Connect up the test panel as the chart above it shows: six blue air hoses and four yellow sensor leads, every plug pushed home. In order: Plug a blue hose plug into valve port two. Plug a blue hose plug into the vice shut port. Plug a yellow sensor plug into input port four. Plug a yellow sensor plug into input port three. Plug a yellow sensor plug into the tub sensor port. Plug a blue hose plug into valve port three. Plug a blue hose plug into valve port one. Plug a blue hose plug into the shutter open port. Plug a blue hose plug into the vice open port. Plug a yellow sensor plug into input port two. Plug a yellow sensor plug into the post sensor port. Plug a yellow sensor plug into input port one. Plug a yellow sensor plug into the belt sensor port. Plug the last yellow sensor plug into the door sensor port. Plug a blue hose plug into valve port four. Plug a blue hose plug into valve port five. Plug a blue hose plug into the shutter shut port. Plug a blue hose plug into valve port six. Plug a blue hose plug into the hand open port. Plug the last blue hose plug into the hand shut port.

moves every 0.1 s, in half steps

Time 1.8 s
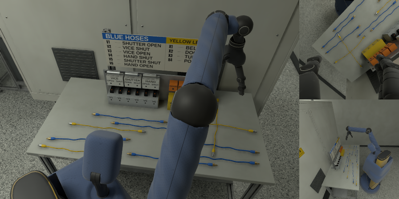C545 R588666450500600500441500581152t500408677i515590678m485590678e530606351

R496498501
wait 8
R496500499t500501500i500499500m500499500
R493514495t500509500i500491500m500491500
R490530492t500512500i500488500m500488500e548494464
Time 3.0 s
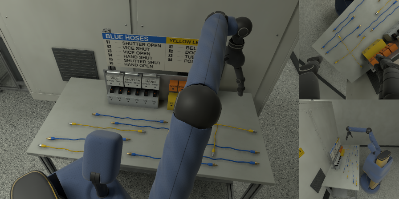C545 R587669449500600500441500581149t500413677i515585679m485585679e532606350

R485554487t500511500i500489500m500489500e569492439
R477568480t500509499i500490499m500490499e588498433
R471580479t500507500i500489500m500489500e605510435
R473582479t500506500i500489500m500489500e603520446
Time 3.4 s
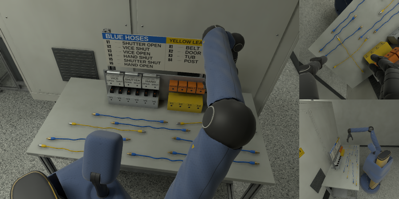C545 R583684445500600499441501581123t500425677i515571678m485571678e548605336

R474584481t500506500i500489500m500489500e593526458
R472584481t500507500i500489500m500489500e585530466
R474576481t500507500i500489500m500489500e574530472
R476570483t500508500i500489500m500489500e563528479
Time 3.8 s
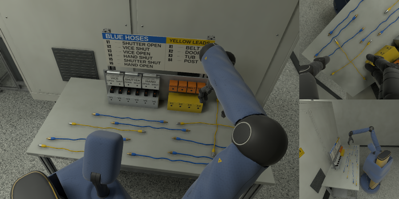C545 R578702441500600499441501581102t500433677i515558678m485558678e565610328

R481554486t500508500i500488500m500488500
R488532492t500509500i500488497m500488497
R491514498t500509500i500488492m500488492
Rt500509500i500488486m500488486
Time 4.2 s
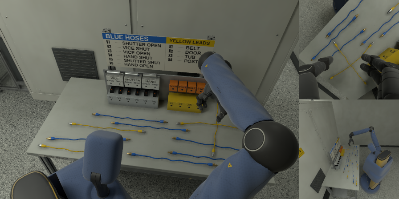C545 R577709440500600500441500581076t500443677i515542673m485542673e571613326

Rt500509500i500488485m500488485
R498498498t500510495i500490489m500490489
Rt500512490i500490495m500490495
Rt500512485i500491498m500491498
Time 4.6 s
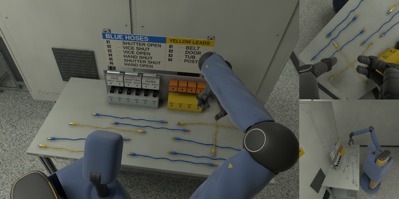C545 R577709439500600500441500581050t500457671i515529660m485529660e572613326

Rt500512486i500494500m500494500
Rt500510491i500495500m500495500
Rt500508496i500496500m500496500
R496494501t500506499
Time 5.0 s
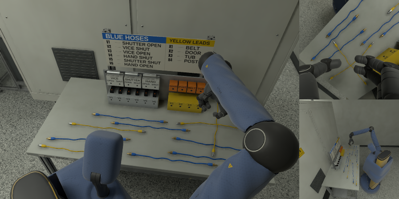C545 R577709439500600500441500581031t500469659i515523660m485523660e572613326

R496488501t500505500e502494502
R496480501t500507500e502484502
R498472500t500504499i500498499m500498499e505476503
R498468500t500502500i500499500m500499500e505472503
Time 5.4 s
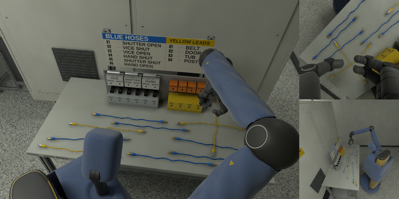C545 R577704439500600500441500581023t500476658i515521660m485521660e572610326

R498462500t500501499i500498499m500498499e502464502
R496454501t500505498i500496499m500496499e500460502
R496446501t500501500i500501500m500501500e498458502
R496446501i500502501m500502501e498458502
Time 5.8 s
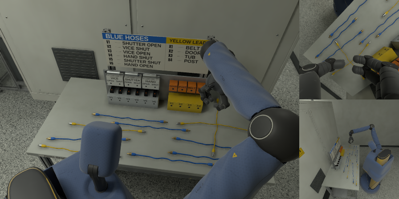C545 R577694440500600500441500581019t500478657i515519659m485519659e571601326

R496450501e500458502
R496454501e500458502
R498456500e503460504
R498456500e503460504
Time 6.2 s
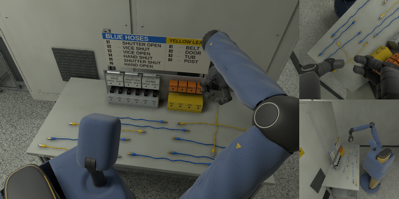C545 R577685440500600500441500581022t500477658i515521660m485521660e571592326

R496456501e502460502
R496456501e504460501
R496456499e505460503
R496454499e502460502
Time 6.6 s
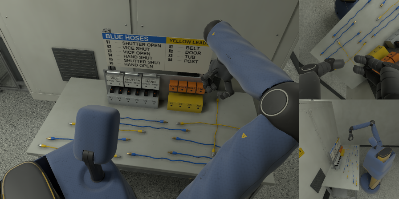C545 R577676439500600500441500581022t500477658i515521660m485521660e571583326

R496456501e502460502
R496454501e503460504
R498454500e503460504
R496456501e503460504
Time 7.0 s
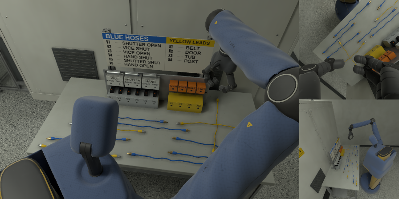C545 R577667439500600500441500581022t500477658i515521660m485521660e571574326

R496456501e503460504
R496456501e503460504
R496456501e503460504
R496454501e502460502
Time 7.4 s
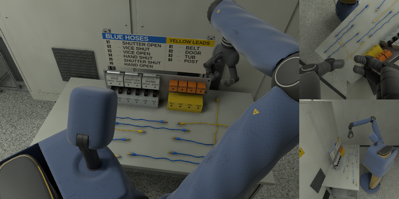C545 R577658440500600500441500581022t500477658i515521660m485521660e571564326

R496454501e503460504
R496456501e503460504
R496454501e502460502
R496456501e502460502
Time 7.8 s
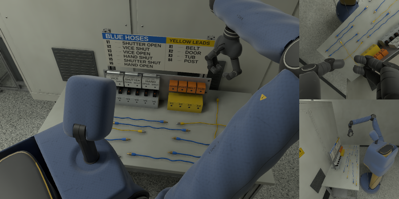C545 R577648440500600500441500581022t500477658i515521660m485521660e571555326

R496456499e502460502
R498456500e505460503
R496454501e503460504
R496456501e503460504
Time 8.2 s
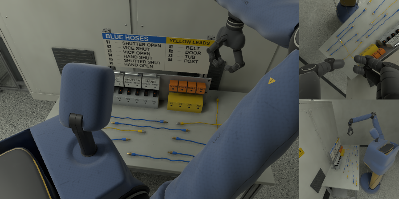C545 R577639440500600500441500581022t500477658i515521660m485521660e571546326

R496456501e503460504
R496456501e505460503
R496454501e503460504
R496454501e502460502
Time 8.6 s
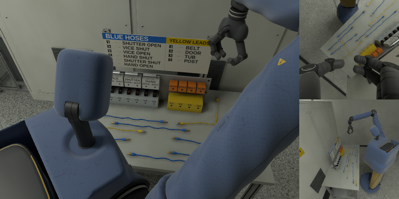C545 R577630440500600500441500581022t500477658i515521660m485521660e571537326

R496452501e502458502
R496456499e505460503
R496464499e507464503
R496472501e509468504
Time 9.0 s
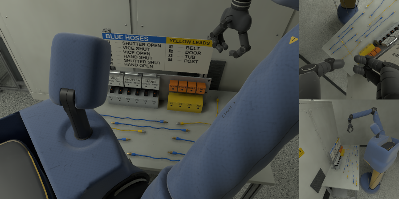C545 R577622439500600500441500581022t500477658i515521660m485521660e571528325

R496478501e507478505
R496484501e503488504
hold
hold
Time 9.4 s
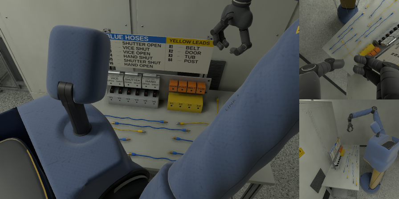C545 R577620439500600500441500581022t500477658i515521660m485521660e572524326

hold
B499500503
B496499510
B492498521
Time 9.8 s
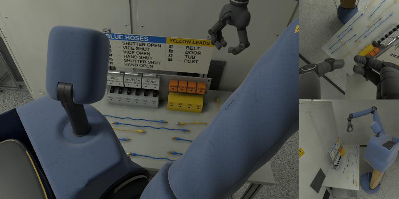C545 R574620441500600500439500579022t500477658i515521660m485521660e571524326

B488497533
B485495544
B482494553
B478493562
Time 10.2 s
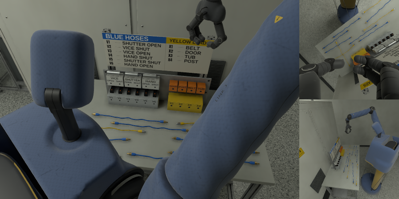C545 R552620451500600500429500570022t500477658i515521660m485521660e566524336

B475493569
B474492574
B473491578
B471491581
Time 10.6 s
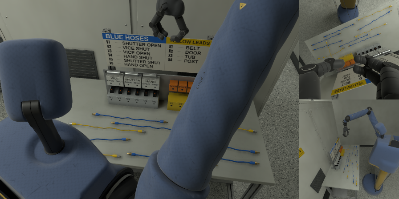C545 R516620461500600499415500553022t500477658i515521660m485521660e555524351

B471491582
B472491579
B473491576
B476492570
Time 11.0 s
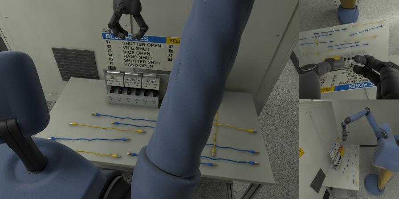C545 R476620461500600499405500532022t500477658i515522660m485522660e539524364

B478493564
B480494555
B483496546
B487497536
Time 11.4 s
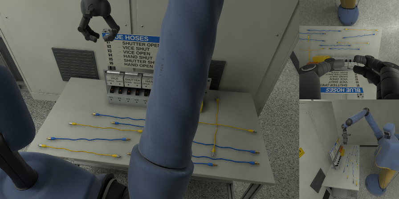C545 R450620457500600500401500517022t500477658i515522660m485522660e526524371

B491497524
B496498513
hold
hold
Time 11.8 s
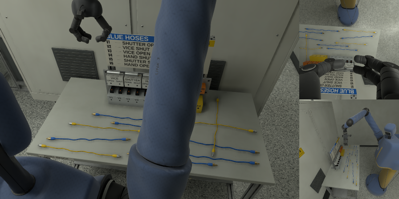C545 R445620456500600500401500514022t500477658i515522660m485522660e523524373

hold
hold
R494496494
hold
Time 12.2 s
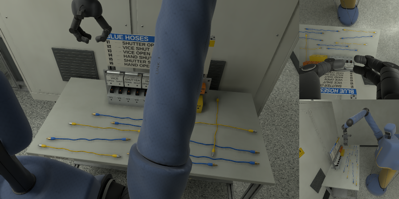C545 R445620456500600500401500514022t500477658i515522660m485522660e523524373

hold
hold
R497498498 E491502
E469506
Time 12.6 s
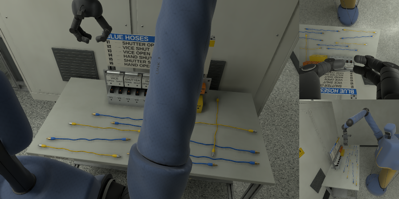C545 R445620456500600500401500514022t500477658i515522660m485522660e523524373

E437511
E403517
E376522
E359526
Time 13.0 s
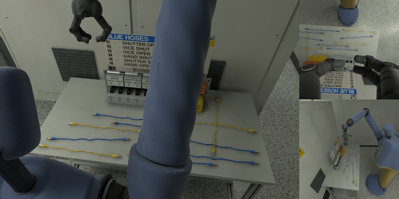C545 R445620456500600500401500514022t500477658i515522660m485522660e523524373

E355527
E365525
E387520
E419514
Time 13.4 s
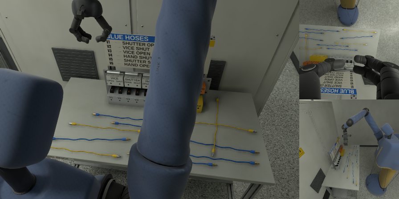C545 R445620456500600500401500514022t500477658i515522660m485522660e523524373

hold
hold
hold
hold
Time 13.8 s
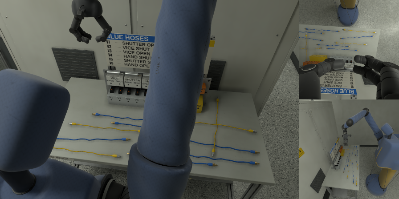C545 R445620456500600500401500514022t500477658i515522660m485522660e523524373

hold
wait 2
R497518499
R496542502500496500500
R498578505500484500500
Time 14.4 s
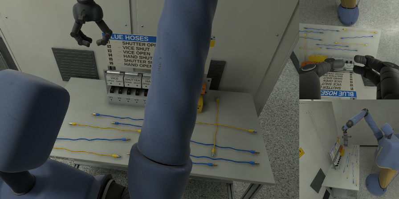C545 R445626456500600500401500511022t500477658i515522660m485522660e524526375

R499606510500472500500e517540548
R499624510500462500500e513544550
R498630508502454499500e511546553
R498630508503448501500e507548555
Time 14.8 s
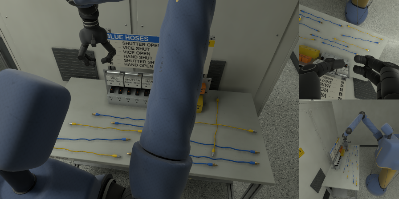C545 R445653459501600499402501481022t500477658i515522660m485522660e526535385

R498630508501446502500e502550554
R499630510501446502500e496552555
R499630510503444501500e491554555
R499632512503444501500e487556555
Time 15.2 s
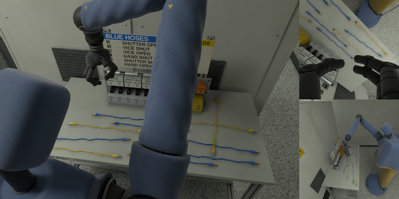C545 R445681462501600499417500444022t500477658i515522660m485522660e525545396

R501632511503446501500e482560555
R500630509501446502500e478562553
R500632509501446502500e474564553
R499630512503446501500
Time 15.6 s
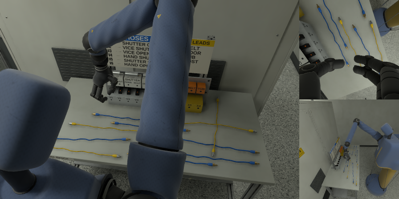C545 R446710464500600499445499416022t500477658i515522660m485522660e519557407

R499630512503446501500
R499632510503446501500e465576553
R499630512503450501500e468580549
R501620511503460501500e499602553
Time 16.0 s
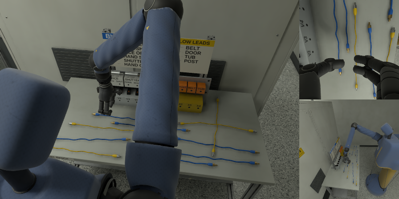C545 R446738467500600499480499402022t500477658i515522660m485522660e512572418

R502604508503474501500e536622553
R502572508503486501500e544606540
R502546504e532580526
R498520501e517546514
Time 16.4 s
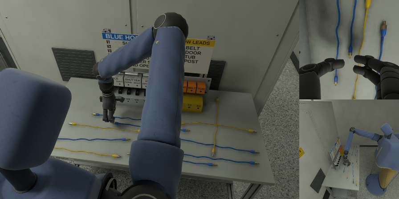C545 R447752469499600499489499401022t500477658i515522660m485522660e519593426

Re506520506
hold
hold
hold
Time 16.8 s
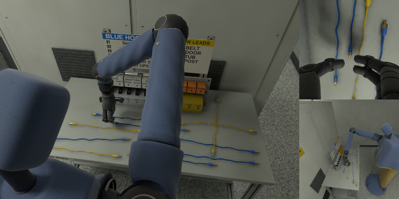C545 R446752469500600500489500401022t500477658i515522660m485522660e520595427

hold
hold
R496496497
hold
hold
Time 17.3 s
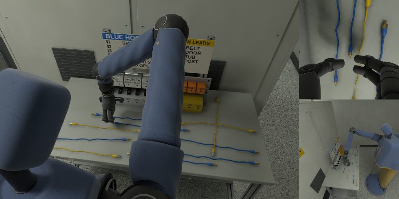C545 R446752469500600500489500401022t500477658i515522660m485522660e520595427

hold
R507506496e512518505
R515516494e524534507
R523528492e537552510
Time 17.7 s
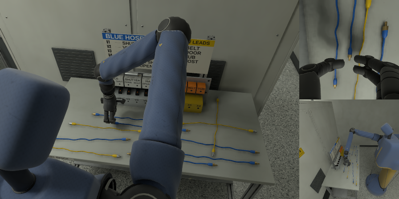C545 R448755468500600500489500401022t500477658i515522660m485522660e522597427

R527536492499500498500e544564510
R524536494e541566509
R515530494e526550506
R506522494
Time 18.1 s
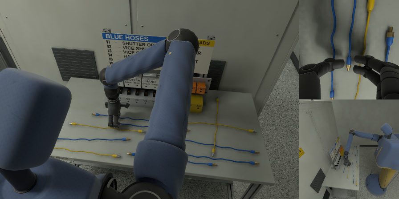C545 R453762467500600499489499401022t500477658i515522660m485522660e530609429

R499514498
R497506499
hold
hold
